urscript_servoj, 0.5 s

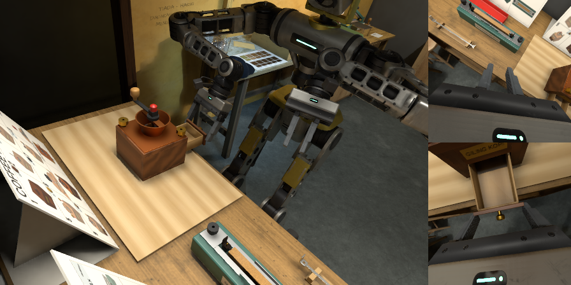R joints 77 35 -92 118 -130 86 89, 440 -95 50, 44 -2 -90, -5 -100 0, 93. L joints 91 53 -79 129 -125 100 89, 462 225 215, 63 23 -74, 34 -94 1, 28. Torso joints 380. Base. Camera 1056 455 643, -63 -49 -61, -70 70 16
servoj([1.3513, 0.6048, -1.6079, 2.0657, -2.2680, 1.4979, 1.5492]) # right
rq_move(39) # right
servoj([1.5923, 0.9325, -1.3753, 2.2491, -2.1746, 1.7537, 1.5495]) # left
rq_move(190) # left
set_torso([0.380])
set_base([0.000, 0.000, 0.0000])

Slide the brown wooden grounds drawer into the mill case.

servoj([1.3554, 0.5675, -1.5846, 1.8674, -2.2460, 1.4125, 1.4202]) # right
rq_move(62) # right
